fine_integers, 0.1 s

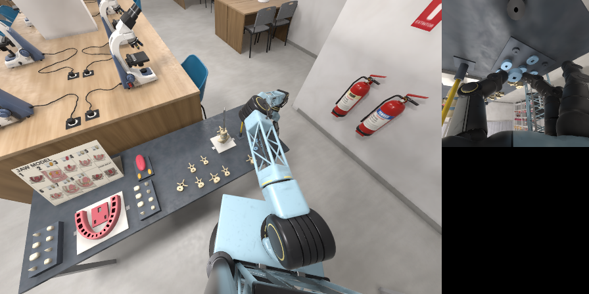R 783 -9 92, -49 18 -85, -40 -92 3, 25, tips 0 -26 175, 30 99 175, 0 22 177, -30 102 173. Camera 10 215 998, 54 9 -84, 16 -99 0
78263,-946,9177,-28868,6090,8170,2488,0,-2647,17509,3034,9897,17478,0,2171,17684,-3034,10203,17318

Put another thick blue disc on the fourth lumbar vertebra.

77256,-37,12076,-28744,6402,8057,988,0,-1398,17111,3034,9663,17547,0,524,17104,-3034,9872,17453
